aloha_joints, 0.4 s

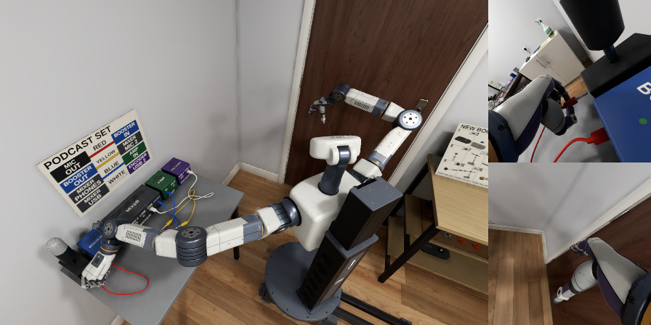R joints -10 127 30 102 112 -64 31, 517 -341 232, 0 0 -100, 100 0 0, 96, tips 15 -12 123, 21 106 124, 4 106 125, -13 107 122, -28 104 102. L joints 18 108 -45 61 -114 77 -83, 203 902 34, -14 19 -97, 57 -79 -23, 1, tips 18 -35 105, 18 -58 107, 7 -45 63, -10 -42 56, -22 -42 51. Torso joints 429. Base. Camera -331 564 939, 66 -33 -68, -45 -89 0
[0.315, 1.888, -0.784, 1.070, -1.981, 1.351, -1.455, 0.02, 0.018, -0.035, 0.105, 0.018, -0.058, 0.107, 0.007, -0.045, 0.063, -0.010, -0.042, 0.056, -0.022, -0.042, 0.051, -0.177, 2.225, 0.527, 1.774, 1.951, -1.117, 0.536, 1.00, 0.015, -0.012, 0.123, 0.021, 0.106, 0.124, 0.004, 0.106, 0.125, -0.013, 0.107, 0.122, -0.028, 0.104, 0.102, 0.429, 0.000, 0.000, 0.000]

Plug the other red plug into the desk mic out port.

[0.274, 1.848, -0.701, 1.012, -2.016, 1.368, -1.486, 0.00, 0.020, -0.050, 0.097, 0.022, -0.042, 0.097, 0.007, -0.045, 0.062, -0.010, -0.043, 0.056, -0.022, -0.042, 0.051, -0.177, 2.225, 0.527, 1.774, 1.951, -1.117, 0.536, 1.00, 0.015, -0.012, 0.123, 0.021, 0.106, 0.124, 0.004, 0.106, 0.125, -0.013, 0.107, 0.122, -0.028, 0.104, 0.102, 0.429, 0.000, 0.000, 0.000]
